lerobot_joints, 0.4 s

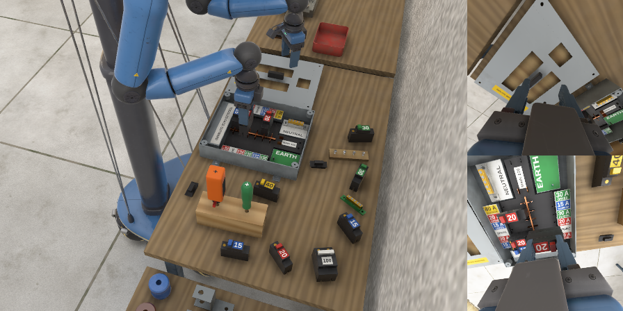R joints -11 -27 131 0 -104 30, 264 -182 147, 0 0 -100, -34 -94 0, 43. L joints -16 2 101 0 -104 32, 435 117 123, 0 0 -100, 29 -96 0, 60. Torso joints 845. Base. Camera 189 -1118 1102, 2 63 -78, 100 -4 0
{"right_j1.pos": -10.8, "right_j2.pos": -26.9, "right_j3.pos": 131.0, "right_j4.pos": -0.2, "right_j5.pos": -103.8, "right_j6.pos": 30.4, "right_grip.pos": 46, "left_j1.pos": -15.5, "left_j2.pos": 2.2, "left_j3.pos": 101.4, "left_j4.pos": 0.0, "left_j5.pos": -103.6, "left_j6.pos": 32.4, "left_grip.pos": 64, "t1.pos": 845.0, "forward.pos": 0.0, "left.pos": 0.0, "turn_left.pos": 0.0}

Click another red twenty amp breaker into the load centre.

{"right_j1.pos": -10.9, "right_j2.pos": -27.1, "right_j3.pos": 130.5, "right_j4.pos": -0.3, "right_j5.pos": -103.2, "right_j6.pos": 30.6, "right_grip.pos": 35, "left_j1.pos": -15.5, "left_j2.pos": 2.2, "left_j3.pos": 101.4, "left_j4.pos": 0.0, "left_j5.pos": -103.5, "left_j6.pos": 32.4, "left_grip.pos": 64, "t1.pos": 845.0, "forward.pos": 0.1, "left.pos": 0.1, "turn_left.pos": 0.0}
